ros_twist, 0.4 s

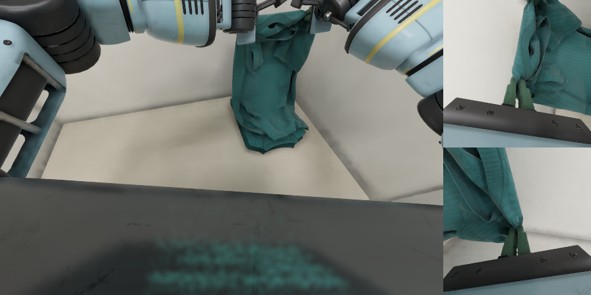R 800 -246 1192, 92 -3 -40, 40 15 91, 5. L 726 -47 1192, 91 -21 -37, -40 -14 -91, 7. Base. Camera 140 4 1374, 53 4 -85, 7 -100 0

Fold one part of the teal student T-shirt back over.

right_twist: {linear: {x: 0.069, y: 0.026, z: -0.087}, angular: {x: 0.05, y: -0.13, z: 0.01}}
right_gripper: {position: 0.000}
left_twist: {linear: {x: 0.069, y: 0.026, z: -0.086}, angular: {x: 0.05, y: -0.14, z: 0.00}}
left_gripper: {position: 0.006}
cmd_vel: {linear: {x: 0.000, y: 0.000}, angular: {z: 0.000}}
